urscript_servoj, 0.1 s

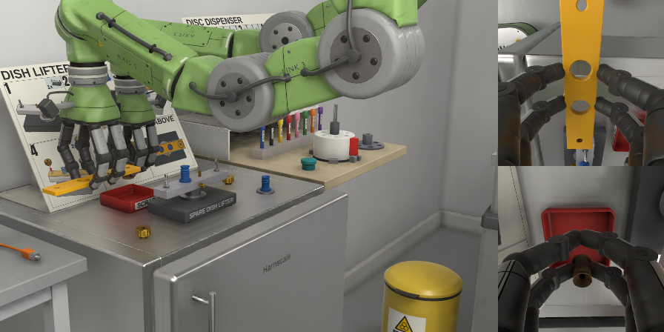R joints -19 43 15 38 140 118 -16, 633 -9 75, -1 -1 -100, -100 9 1, 0, tips 18 -5 145, 18 5 145, -18 13 146, -18 -12 145. L joints 1 -5 62 56 119 149 -68, 525 206 126, 0 0 -100, 100 -9 0, 26, tips 18 20 146, 18 -21 146, -18 -21 146, -18 21 146. Torso joints 782. Base. Camera -214 927 422, 51 -82 -27, -85 -53 1
servoj([-0.3314, 0.7446, 0.2614, 0.6619, 2.4423, 2.0595, -0.2733]) # right
rq_move(255) # right
set_thumb([0.018, -0.005, 0.145]) # right
set_index([0.018, 0.005, 0.145]) # right
set_middle([-0.018, 0.013, 0.146]) # right
set_ring([-0.018, -0.012, 0.145]) # right
servoj([0.0175, -0.0852, 1.0888, 0.9780, 2.0701, 2.6076, -1.1808]) # left
rq_move(203) # left
set_thumb([0.018, 0.020, 0.146]) # left
set_index([0.018, -0.021, 0.146]) # left
set_middle([-0.018, -0.021, 0.146]) # left
set_ring([-0.018, 0.021, 0.146]) # left
set_torso([0.782])
set_base([0.000, 0.000, 0.0000])

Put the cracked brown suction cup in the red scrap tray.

servoj([-0.3370, 0.7962, 0.1686, 0.6268, 2.5142, 1.9271, -0.1958]) # right
set_thumb([0.018, 0.013, 0.134]) # right
set_index([0.018, -0.023, 0.127]) # right
set_middle([-0.018, -0.017, 0.129]) # right
set_ring([-0.018, 0.017, 0.128]) # right
servoj([0.0179, -0.0865, 1.0908, 0.9774, 2.0695, 2.6095, -1.1824]) # left
rq_move(233) # left
set_thumb([0.018, -0.001, 0.136]) # left
set_index([0.018, 0.010, 0.131]) # left
set_middle([-0.018, 0.011, 0.131]) # left
set_ring([-0.018, -0.010, 0.131]) # left
set_base([0.000, 0.000, -0.0001])
